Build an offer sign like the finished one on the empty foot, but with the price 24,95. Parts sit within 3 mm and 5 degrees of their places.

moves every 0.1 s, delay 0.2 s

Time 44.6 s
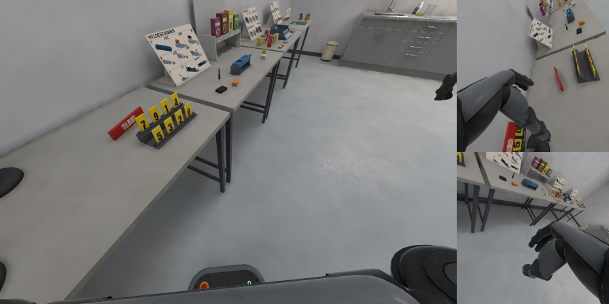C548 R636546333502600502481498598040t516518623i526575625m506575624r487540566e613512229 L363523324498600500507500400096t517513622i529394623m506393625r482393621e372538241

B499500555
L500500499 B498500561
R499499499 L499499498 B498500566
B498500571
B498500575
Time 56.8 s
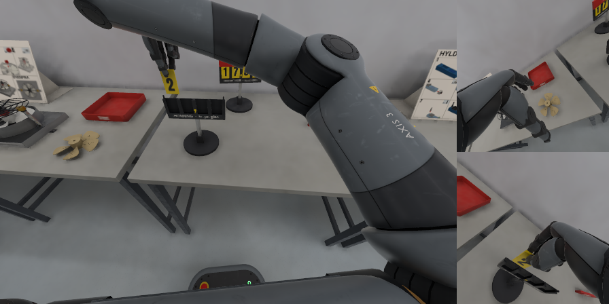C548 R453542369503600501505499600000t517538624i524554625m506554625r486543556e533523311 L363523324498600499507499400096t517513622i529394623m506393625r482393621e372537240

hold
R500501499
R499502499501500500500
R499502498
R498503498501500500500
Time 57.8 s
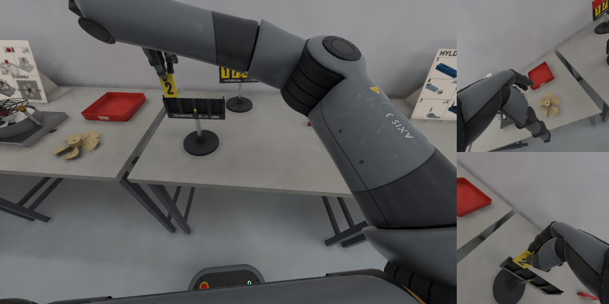C548 R451545367503600506503494600000t517538624i524554625m506554625r486543556e534524312 L363523324498600499507500400096t517513622i529394623m506393625r482393621e372537241

R498501500
hold
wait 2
R501500500
R501501500
R500502500
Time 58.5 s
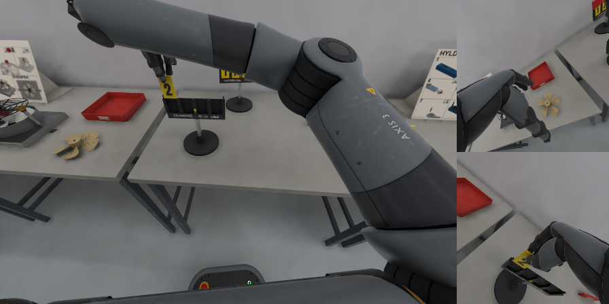C548 R450545368503600505503494600000t517538624i524554625m506554625r486543556e533525312 L363523324498600499507500400096t517513622i529394623m506393625r482393621e372537241

R500503500
R500503500
R501503500
R500504500
R500505500
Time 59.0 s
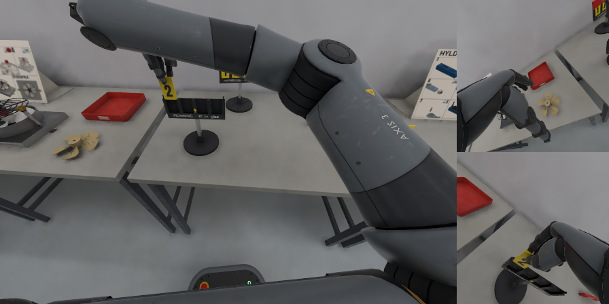C548 R450547368503600505504494600000t517538624i524554625m506554625r486543556e534525312 L363523324498600499507500400096t517513622i529394623m506393625r482393621e372537241

hold
R500501500
hold
hold
R500501500
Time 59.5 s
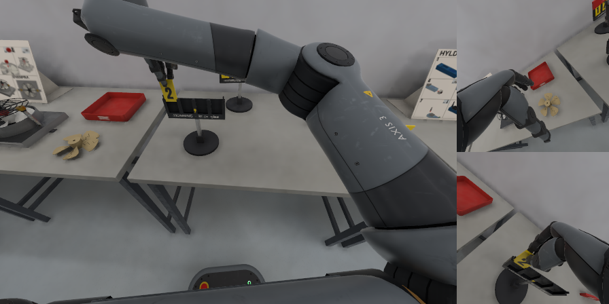C548 R450548368503600505504494600000t517538624i524554625m506554625r486543556e534526312 L363523324498600499507500400096t517513622i529394623m506393625r482393621e372537241

R501504500
R501507500
R500510499
R500511499
R500512500
R500511501
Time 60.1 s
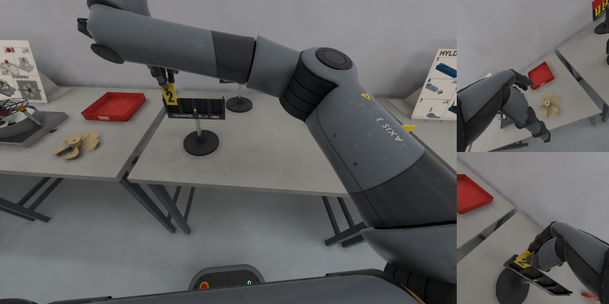C548 R450553367503600506503494600000t517538624i524554625m506554625r486543556e535528313 L363523324498600499507500400096t517513622i529394623m506393625r482393621e372537241

R500510501
R500508500
R500506499
R501504499
R501503500
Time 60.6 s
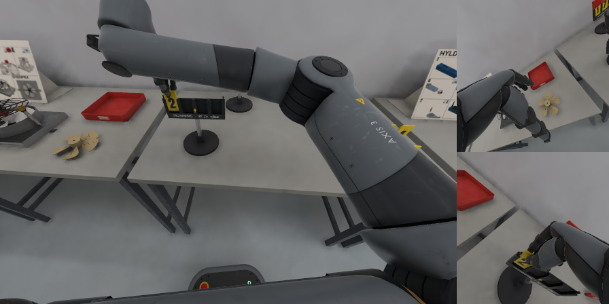C548 R450558368503600505503494600000t517538624i524554625m506554625r486543556e536531314 L363523324498600499507500400096t517513622i529394623m506393625r482393621e372537241

hold
hold
hold
Rt501508497i500495498m500497498
Rt499500500i500499500m500499500
Rt500499500i500501500m500501500
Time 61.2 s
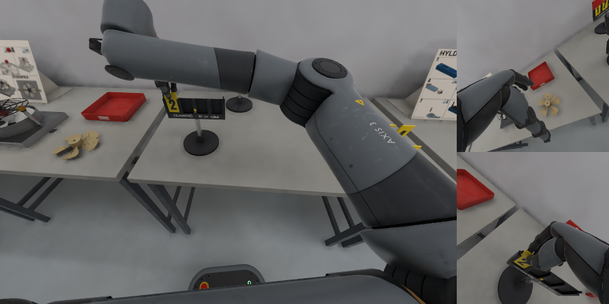C548 R450559368503600505504494600000t517538624i524554625m506554625r486543556e536532314 L363523324498600499507500400096t517513622i529394623m506393625r482393621e372537241

Rt500499500i500502500m500502500
Rt500498500i500502500m500503500
Rt500498500i500503500m500503500
Rt500492500i501509500m500508500r500499504
Rt500491500i501511500m500510500r500497506
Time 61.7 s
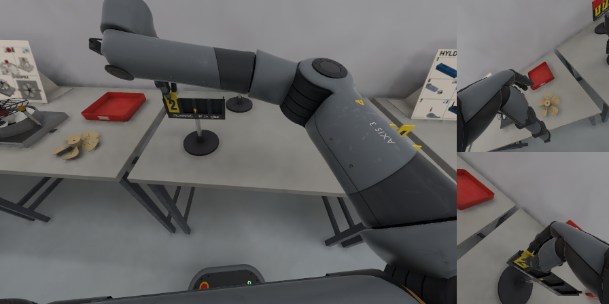C548 R450559368503600505504494600006t517535624i524557625m506557625r486543556e536532314 L363523324498600499507500400096t517513622i529394623m506393625r482393621e372537241

Rr500498507
Rr500499506
Rr500500504
Rr500500503
hold
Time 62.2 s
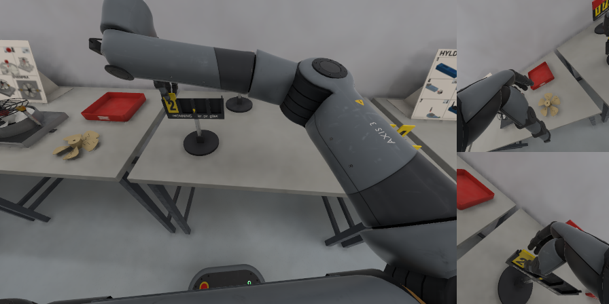C548 R450559368503600505504494600025t517526624i525567625m506567625r487540565e536532314 L363523324498600499507500400096t517513622i529394623m506393625r482393621e372537241

hold
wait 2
R500495499
R500490500
R500484500
R500479500
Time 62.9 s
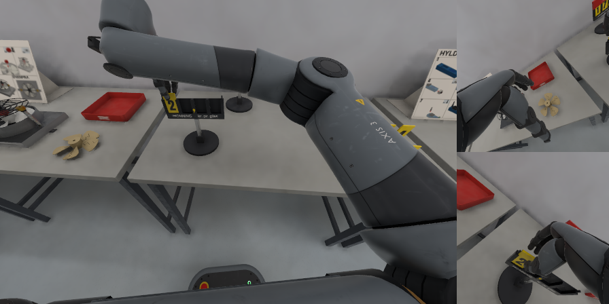C548 R450556368503600506503494600025t517526624i525568625m506567625r487540566e536531314 L363523324498600499507500400096t517513622i529394623m506393625r482393621e372537241

R502474500498500500500e495484495
R507472499496501500500
R524479497
R542490495
R552497496
